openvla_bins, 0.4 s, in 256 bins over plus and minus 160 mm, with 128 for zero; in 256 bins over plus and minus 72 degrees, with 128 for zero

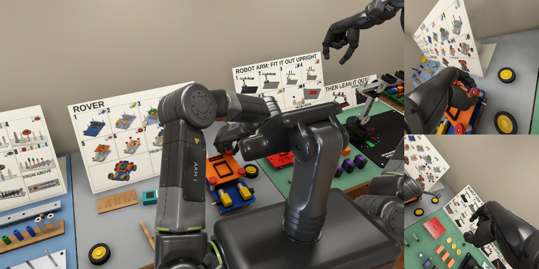R 386 -224 814, -1 77 64, -67 -48 56, 17, tips 15 24 124, 15 69 126, 6 44 74, -10 40 66, -21 40 59. L 92 55 957, -1 77 64, 95 21 -24, 18, tips 15 -30 124, 23 -63 125, 6 -64 125, -10 -41 59, -21 -40 53. Base. Camera 758, 0 -77 -64

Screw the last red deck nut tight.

128 128 128 128 128 128 48 128 128 128 128 128 128 128 128 128 128 128 128 128 128 128 127 129 128 128 149 146 8 128 128 128 128 128 128 128 128 128 128 127 127 128 127 127 128 128 128
